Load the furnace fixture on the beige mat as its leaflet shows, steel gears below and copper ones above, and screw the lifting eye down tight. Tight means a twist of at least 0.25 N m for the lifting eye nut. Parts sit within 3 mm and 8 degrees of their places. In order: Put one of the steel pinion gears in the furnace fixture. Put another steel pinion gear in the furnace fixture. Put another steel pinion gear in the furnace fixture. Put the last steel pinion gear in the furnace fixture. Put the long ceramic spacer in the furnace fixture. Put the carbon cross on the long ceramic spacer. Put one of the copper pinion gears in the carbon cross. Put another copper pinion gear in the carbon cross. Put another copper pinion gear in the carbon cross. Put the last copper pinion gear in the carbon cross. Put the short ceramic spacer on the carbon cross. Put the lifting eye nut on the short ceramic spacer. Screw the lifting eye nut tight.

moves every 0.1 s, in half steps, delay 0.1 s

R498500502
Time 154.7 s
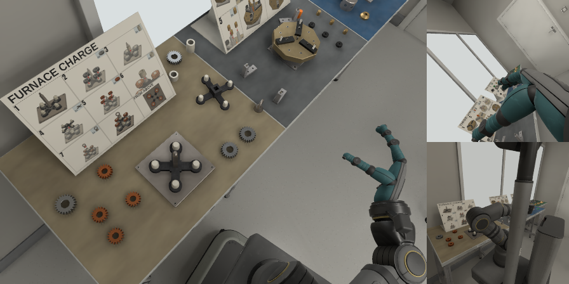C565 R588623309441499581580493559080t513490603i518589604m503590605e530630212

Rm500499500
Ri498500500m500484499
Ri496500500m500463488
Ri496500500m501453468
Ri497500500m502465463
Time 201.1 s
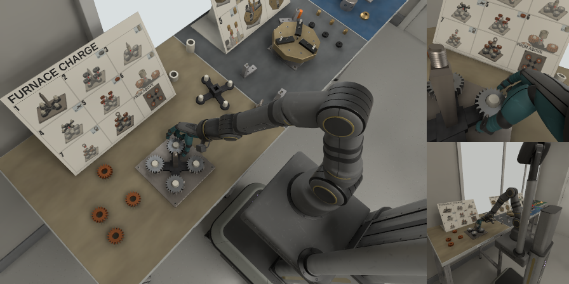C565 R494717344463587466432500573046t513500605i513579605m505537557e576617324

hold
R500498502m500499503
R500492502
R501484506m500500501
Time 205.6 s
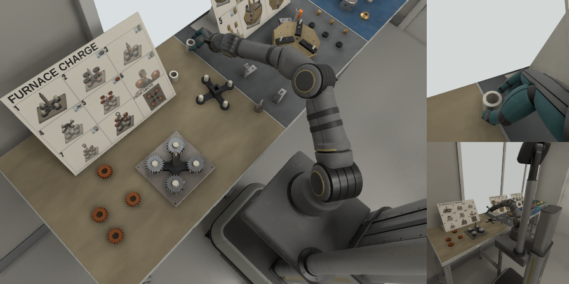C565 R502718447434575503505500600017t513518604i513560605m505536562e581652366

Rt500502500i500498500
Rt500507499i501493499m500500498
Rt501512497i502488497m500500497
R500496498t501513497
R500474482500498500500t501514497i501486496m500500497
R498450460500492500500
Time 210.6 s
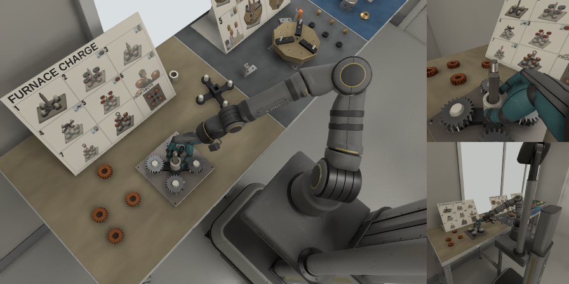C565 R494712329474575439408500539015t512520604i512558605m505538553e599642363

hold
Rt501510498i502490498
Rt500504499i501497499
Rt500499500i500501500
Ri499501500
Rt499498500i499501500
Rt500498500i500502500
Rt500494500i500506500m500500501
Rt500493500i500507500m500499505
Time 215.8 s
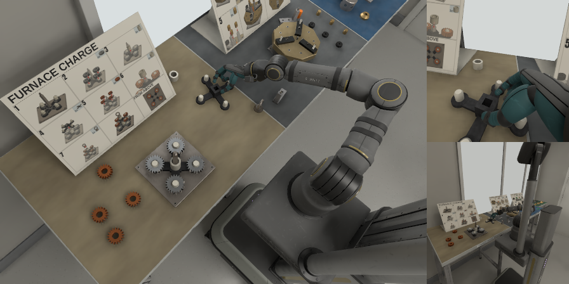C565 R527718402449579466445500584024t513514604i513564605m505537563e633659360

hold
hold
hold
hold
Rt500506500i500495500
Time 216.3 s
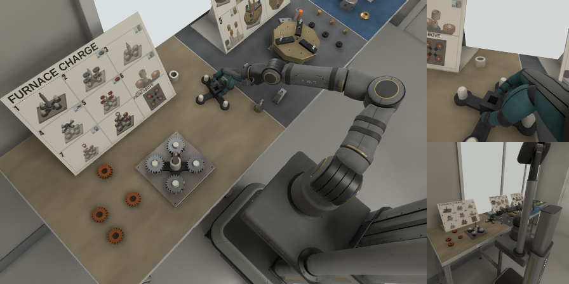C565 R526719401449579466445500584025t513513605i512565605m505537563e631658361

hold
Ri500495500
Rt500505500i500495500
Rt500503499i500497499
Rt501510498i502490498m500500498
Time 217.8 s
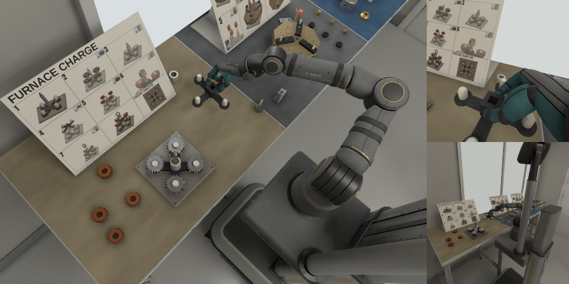C565 R520700388457579457429500570015t513520604i512559605m506537556e632658360

R446436389498448502500m500500498
R444442389498446500500
R443448387498446500500
R443452387500446500500e430528538
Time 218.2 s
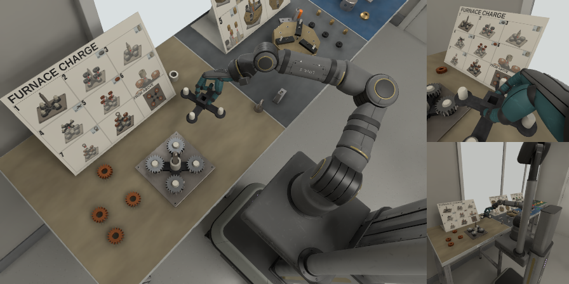C565 R512690370471579446412500548015t513520604i512559605m506537554e627659364

R443454383500448502500e421522535
R441456380500448502500e411518532
R438462374498450500500e399522529
R438468370498450500500
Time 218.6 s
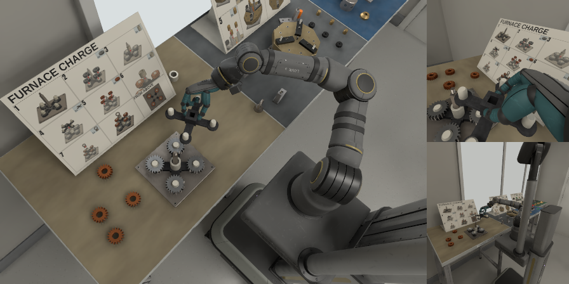C565 R504683351487579440402499521015t513520604i512559605m506537553e615662369

R442486378498456500500
R451510397500466500500
R466522425500478500500
R481520458
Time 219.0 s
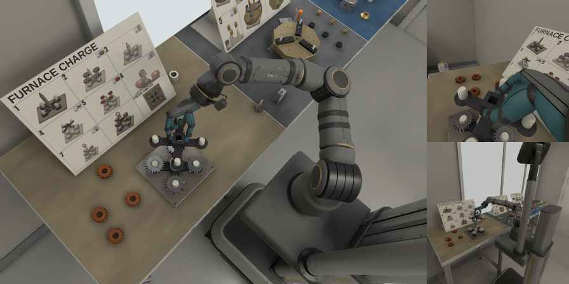C565 R496682333501579438400500498015t513520604i512559605m506537553e599664372

hold
hold
hold
hold
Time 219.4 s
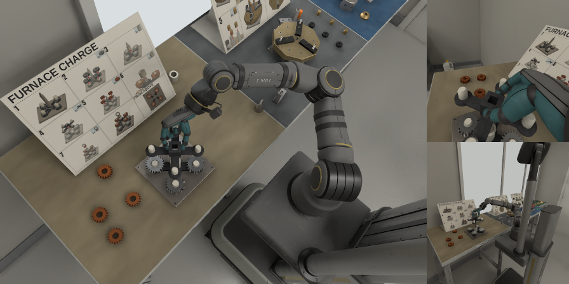C565 R494684329503579439400500495015t513520604i512559605m506537553e595665372

hold
R500498500
R500500500500498502500
R500504500
R502510500498498504500
R502518500
R502524500
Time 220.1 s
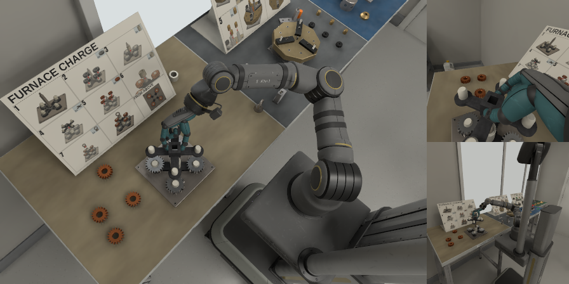C565 R494685329503579438400499494015t513520604i512559605m506537553e595666372

R500530500500500500500
R500540502t501519495m500501499
R500552502
R500560502
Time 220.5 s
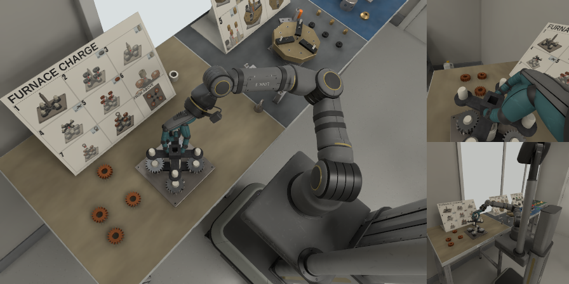C565 R494689329502579438400498494015t513520604i512559605m506537553e596669373

R500564500
R500558500
R500546500
R500532500
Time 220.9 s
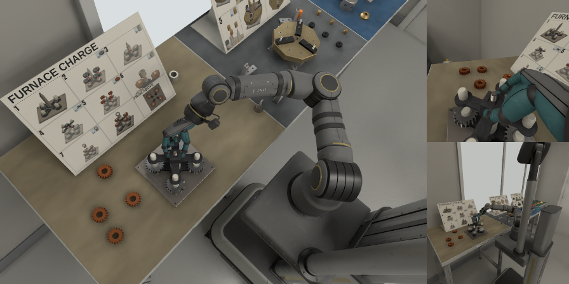C565 R494699329502579438400498494016t512520604i512558605m506538552e596673373

hold
hold
hold
hold
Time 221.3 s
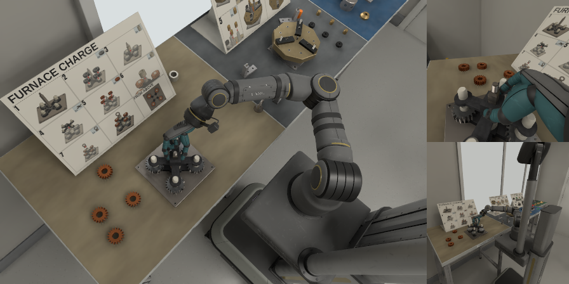C565 R494703329502579438400498494018t512518605i512560606m506538552e596675373

Rt501510498i502490498
Rt499500500i500499500
Rt500499500i500501500
Rt500499500i500502500
Rt500498500i500502500
Rt500498500i500502500
Rt500492500i500507500m500499504
Rt500488500i500512500m500498506
Rm500499507
Rm500500505
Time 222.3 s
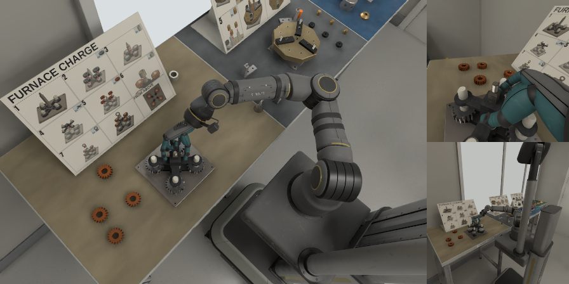C565 R494703329502579438400498494032t512509605i512570606m506536557e596675373

Rm500500504
Ri501501500
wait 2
R500498502
R500496504
R499480510
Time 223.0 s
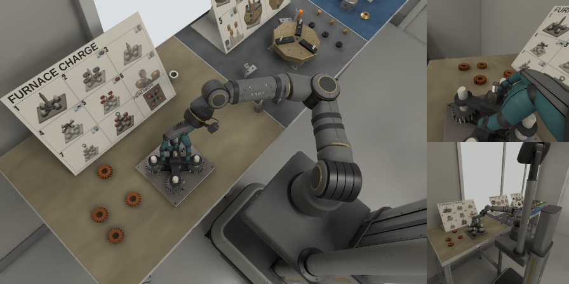C565 R494703329502579438400498494038t512504605i513574606m506536562e596675373

R496454523
R481428524502504500500
R456410519504510500500e459444492
R429420498506516499500e440432486
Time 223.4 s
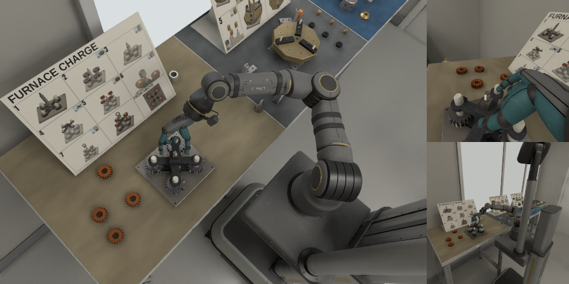C565 R493696332502579439400498495038t512504605i513574606m506536562e596673373

R406448470506520499500e421430478
R393482445508524499500e412438471
R392510429508526499500e408442464
R393530421508528499500e409444456
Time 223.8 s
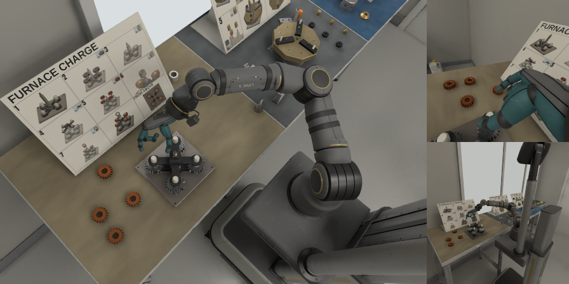C565 R478689327497581442400500505038t512504605i513574606m506536562e585663370

R396542417508528501500
R400552414510528501500
R404558414510528499500
R408564413510526499500
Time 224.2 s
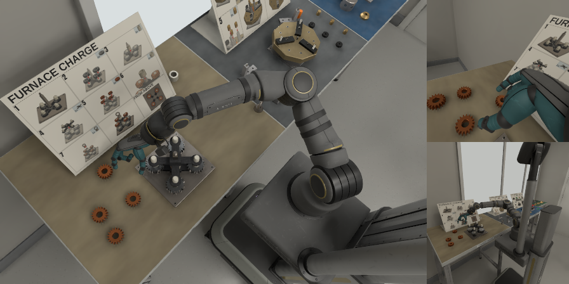C565 R462695314490584446402501520038t512505605i513574606m506536562e570655362

R414570415508524499500
R425572422506522499500
R442572434506518501500
R463560452
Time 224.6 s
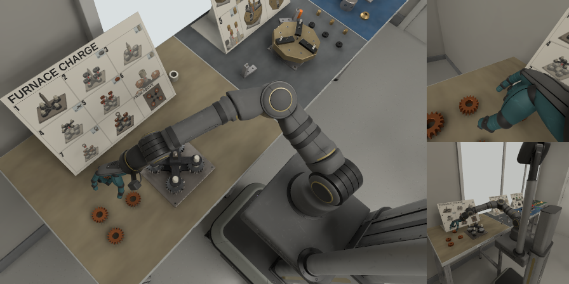C565 R449706301485586451405501532038t512505605i513574606m506536562e554651349

R481538470
R493520487
R498508496500502500500
hold
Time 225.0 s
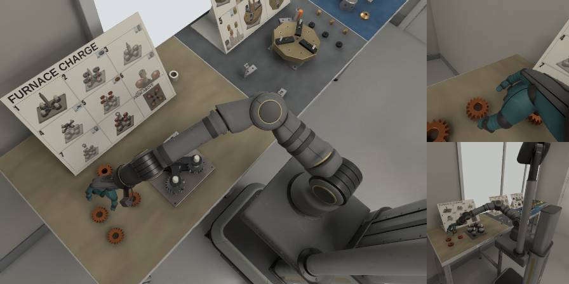C565 R445713296482587453406500535038t512505605i513574606m506536562e548653342

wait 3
R502498502
R504498504
hold
hold
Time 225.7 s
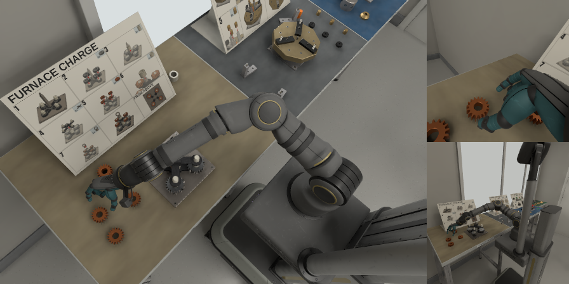C565 R445713296482587453407500536038t512505605i513574606m506536562e548653342

hold
hold
R495518489
R489540477t501505500i500495500
R487556469t501501500i500499500
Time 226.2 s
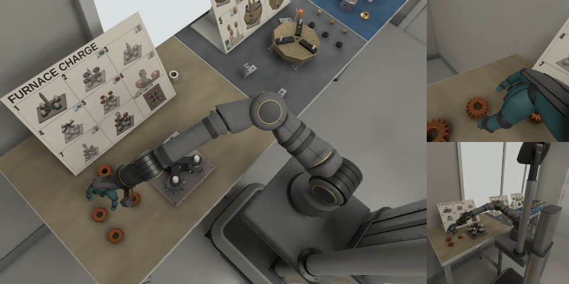C565 R445713296482587453407500536038t512505605i513574606m506536562e548653342

R486560467t500503500i500497500
R491542477t500511499i500490499m500500498
R496524486t500502500i500498500m500501500
Rt500498500i500503500
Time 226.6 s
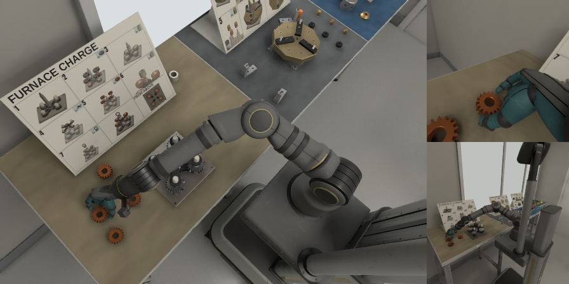C565 R443722291483587453407500536030t513509605i513569606m506536562e544657338

Rt500494500i500506500
Rt500496500i500503500m500500501
Rt500499500
Rt500503500i500498500
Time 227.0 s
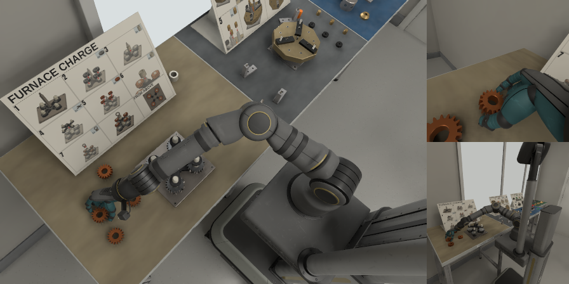C565 R443723290482587453407500536035t513507605i513572606m506537562e543657338

Rt500505500i500496500
Rt500505500i500496500
Rt500504500i500495500
Rt500504500i500495500
Ri500500499
Ri500496500
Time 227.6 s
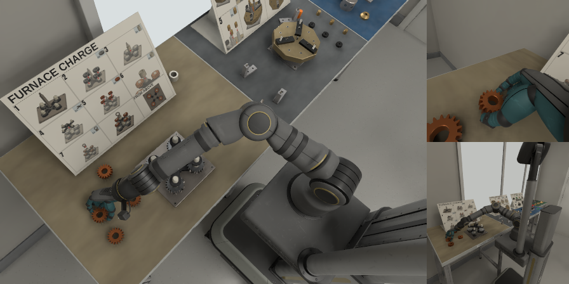C565 R443723290482587453407500536027t513512605i513568605m506537562e543657338

Rt500511499i501489499m500500498
Rt501517497i502481497m500500497
Rt501519496i502481496
R502494504t501521495i502480495m500500497
R509470509500502500500
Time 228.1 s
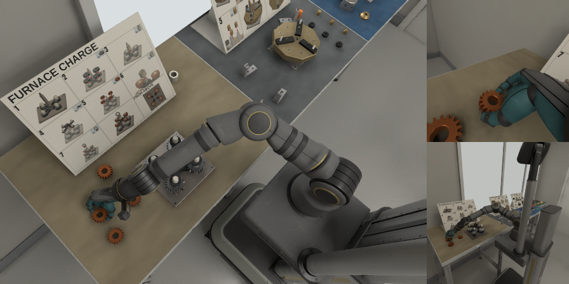C565 R443723290482587453407500536024t513514605i513565605m506537560e543657338

R520444520500506500500m500500497
R538420538500518500500t502520496
R556412556500530500500
R572414567500538500500i502480496m500500498
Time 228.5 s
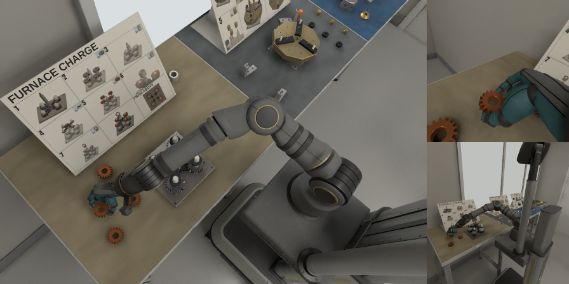C565 R446715294480587454409500540024t512514604i513565605m506537557e546652339

R578422574500544500500
R583432575500546500500e585410503
R583438577502548500500m500500498e586420495
R585444577502548500500e585426487
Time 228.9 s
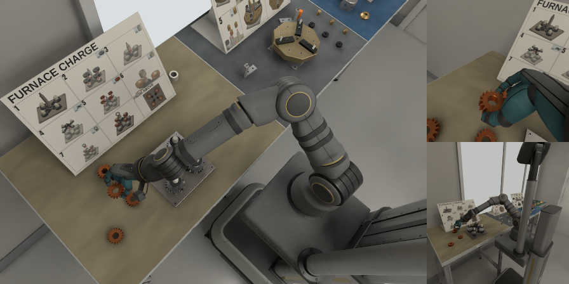C565 R457703305469586460420500560024t512514604i513565605m506537555e559637341

R585448581502548498500
R590456585500546498500
R592466587500544498500
R581494576500536498500
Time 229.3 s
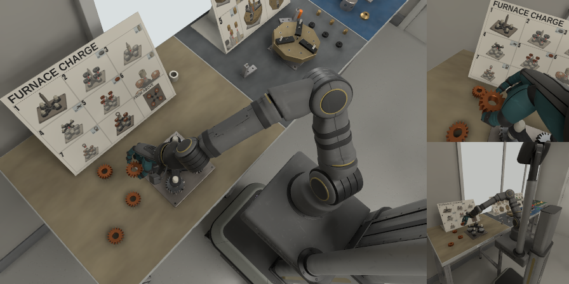C565 R472694320459586470440499580024t512514604i513565605m506537553e576623338

R563518558500528498500
R538524536
R518516520
hold
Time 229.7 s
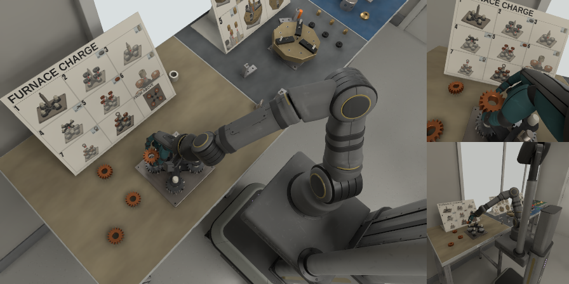C565 R479696327457587475450500586024t512514604i513565605m506537553e581619335

Rt504520496m500501499
hold
R502500502
hold
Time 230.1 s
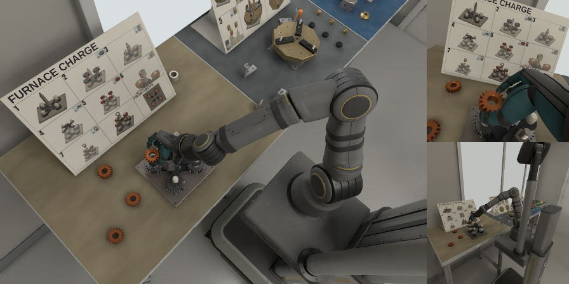C565 R479697328457587475450500587025t514514605i513565605m506538552e581619334

R502506504
R502510504
R500518504t501520496
R500522502
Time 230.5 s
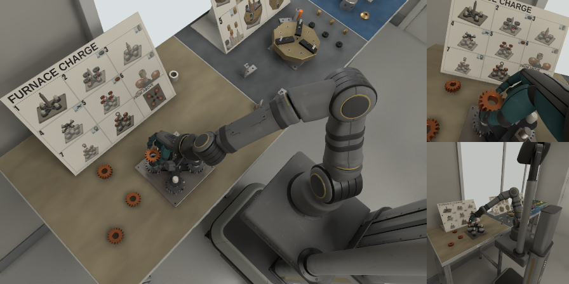C565 R480698328457587475450500587025t514514605i513565605m506538552e581620335

R500526500
R502528502
R502528500
R500524502
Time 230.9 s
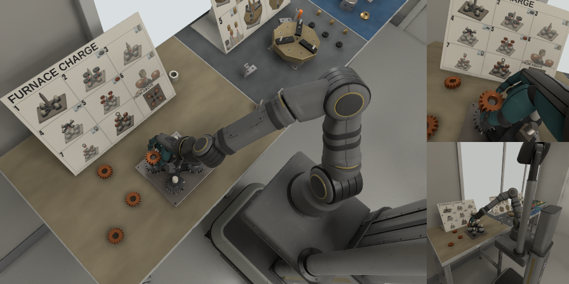C565 R480702328457587475450500587025t514514605i513565605m506538552e579621336

R500516502
hold
hold
hold
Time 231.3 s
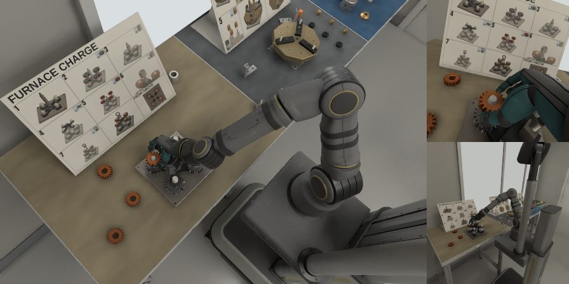C565 R480705328457587475450500587025t514514605i513565605m506538552e577622337

hold
Rt500510499i501490499
Rt499500500i500499500
Rt500499500i500501500
Rt500499500i500501500
Rt500498500i500502500
Rt500498500i500502500
Rt500492500i500508500m500499504
Rt499493500i500506500m500498506
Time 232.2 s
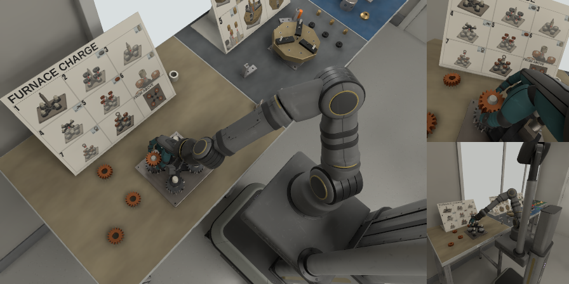C565 R480705328457587475450500587030t514510605i513568606m506538552e577622338

Rt499495500m500498506
Rt499499500m500500505
Rm500501504
hold
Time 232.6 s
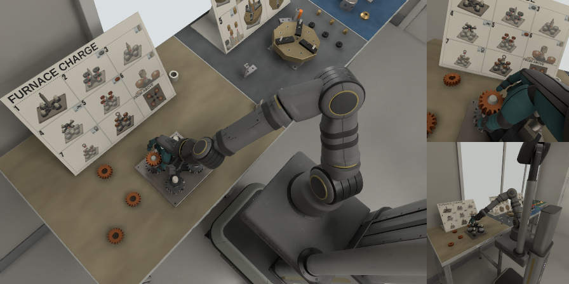C565 R480705328457587475450500587038t513504605i513574606m506536559e577622338

hold
R500496500m500500501
R499482492
R495460474
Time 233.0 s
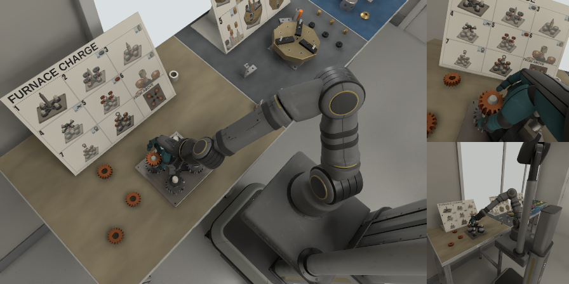C565 R480705328457587475450500587038t513504605i513574606m506537562e577622337

R488454445498502502500
R482462411497502506500
R476482386495502509500e458508480
R474502372495502511500e436522485
